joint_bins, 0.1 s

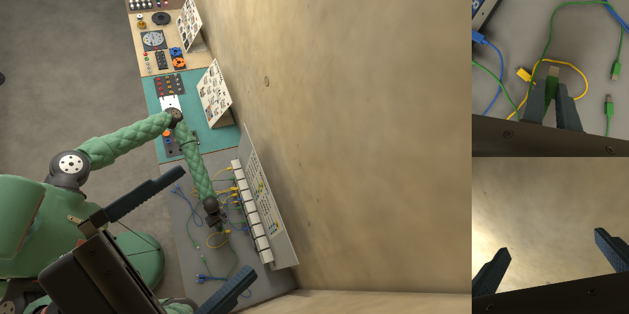R joints 113 1 0 83 42 -102 31, 635 -121 2211, 77 64 0, 59 -72 -36, 110. L joints 64 50 -95 112 58 -44 13, 695 126 974, 27 -42 -87, -84 -54 1, 15. Torso joints 932. Base. Camera 636 -172 2463, 9 45 -89, 100 -1 10

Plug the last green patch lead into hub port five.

128 128 128 128 128 128 128 255 123 128 134 129 113 117 157 0 128 128 128 128
